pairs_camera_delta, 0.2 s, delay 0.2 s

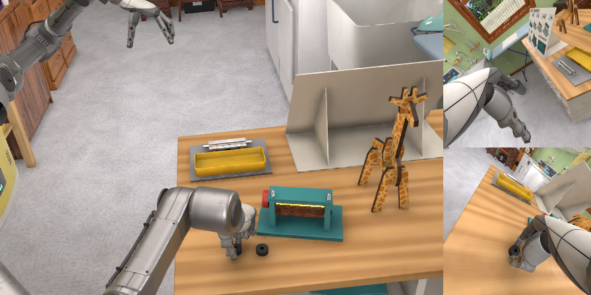R 31 216 1015, 9 83 56, 34 -55 76, 12, tips 15 31 134, 17 70 135, 7 48 68, -11 47 60. L -214 -316 1402, 8 83 55, -98 16 -10, 104, tips 9 10 133, 25 -112 135, 6 -113 135, -11 -113 131. Camera 758, -8 -83 -55

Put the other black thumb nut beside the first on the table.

R: position x=+0 y=+0 z=+0 grip=+2 thumb thumb_x=+0 thumb_y=-1 thumb_z=+0 index index_x=+0 index_y=+2 index_z=+0 middle middle_x=+0 middle_y=+0 middle_z=+0 ring ring_x=+0 ring_y=+0 ring_z=+0 | L: position x=+0 y=+0 z=+0 rotation rx=-0.1 ry=+0.0 rz=+0.0
